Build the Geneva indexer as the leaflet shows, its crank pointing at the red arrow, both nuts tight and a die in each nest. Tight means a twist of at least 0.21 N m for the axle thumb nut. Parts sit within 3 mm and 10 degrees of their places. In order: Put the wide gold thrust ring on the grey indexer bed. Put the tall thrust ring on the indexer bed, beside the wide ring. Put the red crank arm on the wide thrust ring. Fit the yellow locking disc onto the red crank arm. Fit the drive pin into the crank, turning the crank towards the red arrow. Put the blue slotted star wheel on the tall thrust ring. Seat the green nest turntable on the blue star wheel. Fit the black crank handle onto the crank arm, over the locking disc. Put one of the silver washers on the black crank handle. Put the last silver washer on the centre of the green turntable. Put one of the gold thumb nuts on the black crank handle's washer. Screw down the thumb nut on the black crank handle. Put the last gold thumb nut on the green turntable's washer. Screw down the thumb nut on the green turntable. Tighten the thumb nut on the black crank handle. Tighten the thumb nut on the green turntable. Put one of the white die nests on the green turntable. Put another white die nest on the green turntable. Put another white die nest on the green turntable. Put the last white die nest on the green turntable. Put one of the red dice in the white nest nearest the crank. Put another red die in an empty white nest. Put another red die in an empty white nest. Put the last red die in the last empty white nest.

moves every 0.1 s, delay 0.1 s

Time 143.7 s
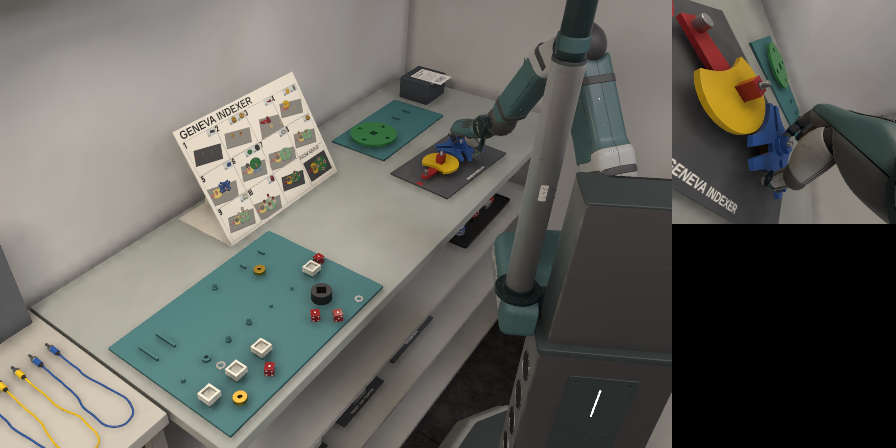C536 R592722649523587544431483570040t516510625i515584626m506545563e619611555

hold
hold
R500501500t500508500i501492500
Rt500499500i500499500
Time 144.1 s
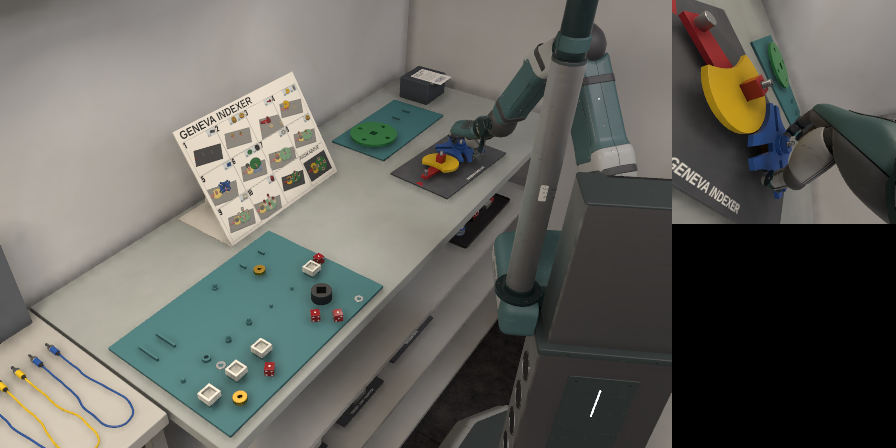C536 R592722649523587544431482570039t516510625i515584626m506545563e619611555

Rt500498500i500502500
Rt500496500i500504500
Rt500496500i500504500
hold
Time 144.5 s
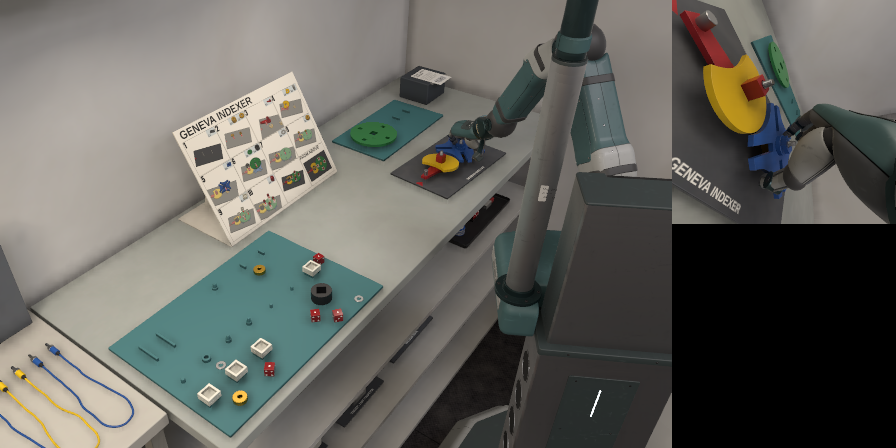C536 R592723649523587544431483570043t516508625i515587626m506545563e619611555

Rt500497500m500499505
Rm500500506
R500496500t499499500m500500506
R500489500m500500506
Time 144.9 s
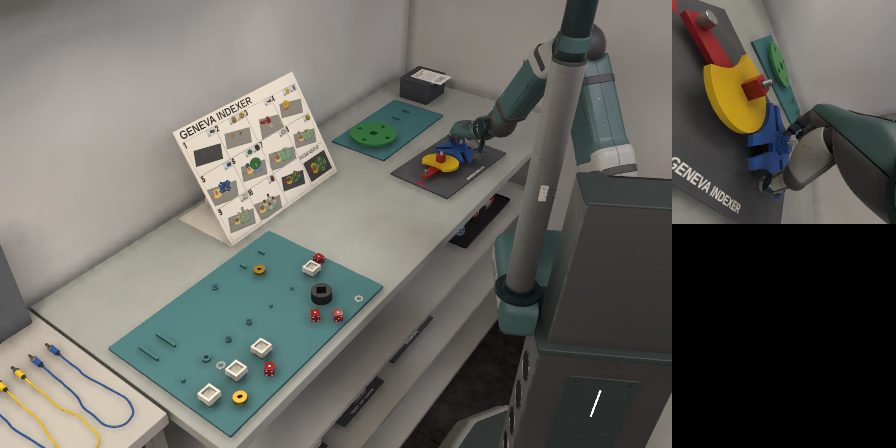C536 R592723649523587544431483570048t516504625i515590626m506544568e619611555

R500480500m500499505
R501472500
R502466501m500500502
R504465503
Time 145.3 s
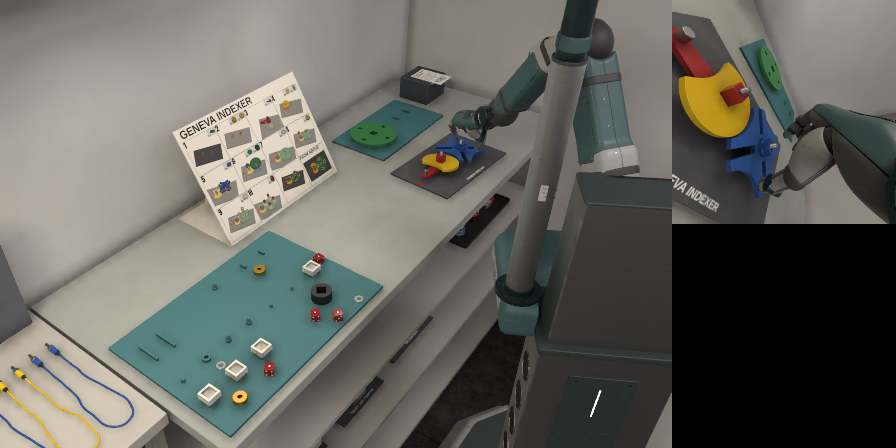C536 R592713649523587544431482570048t515504625i515590626m506543573e620608551

R507472505500501500500
R510484508500502500500
R511493509500502500500
R508497507500502500500
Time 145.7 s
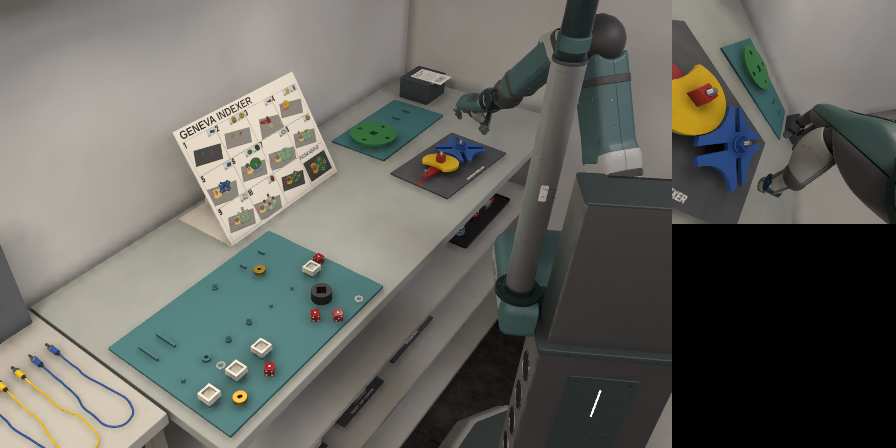C536 R595703652524587544432483572048t515504625i515590626m506544574e623604545

R505499503
hold
R501500501
hold
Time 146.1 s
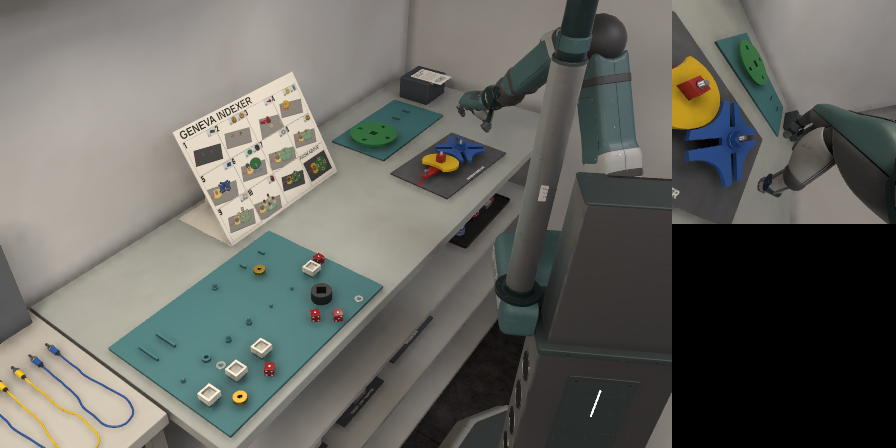C536 R597703653525587543433483573048t515504625i515590626m506544574e623605545

hold
hold
R493501494498499501500t500510500i500489500
R484502486496498501500
R475503479493497501500t500509500i500489500
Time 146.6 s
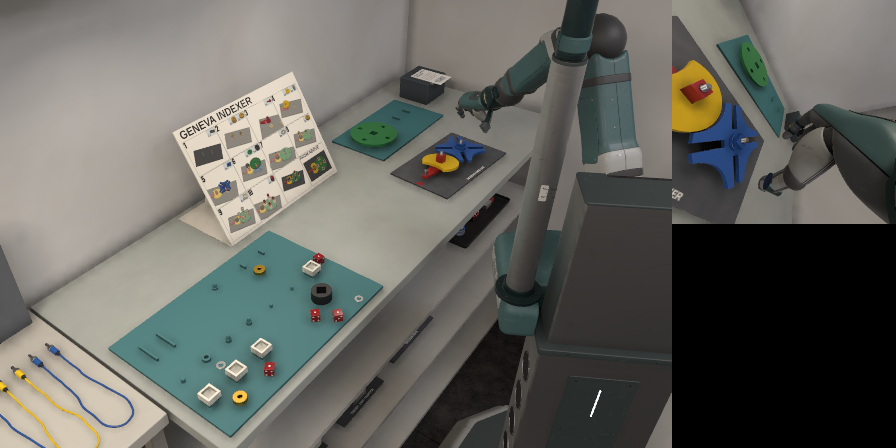C536 R595703652524588542433484572041t515508625i515584626m506544574e623604545

R469503475491496501500t500508500
R465504473491496501500t500502500i500496500
R465504472491496501500t500501500
R465505472491496501500i500498500
